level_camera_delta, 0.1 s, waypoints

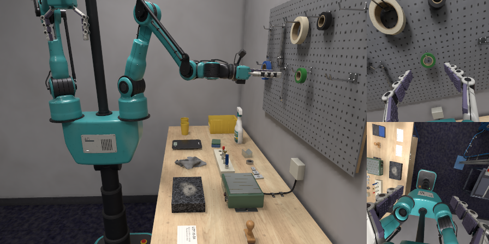R -411 -35 912, 0 100 0, -100 0 -1, 116. L 372 108 1018, 100 7 0, 0 0 -100, 85. Camera 704, -1 29 96, 100 2 0

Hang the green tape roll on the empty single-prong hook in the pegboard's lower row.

R501500500500500500500 L470498500500500502500
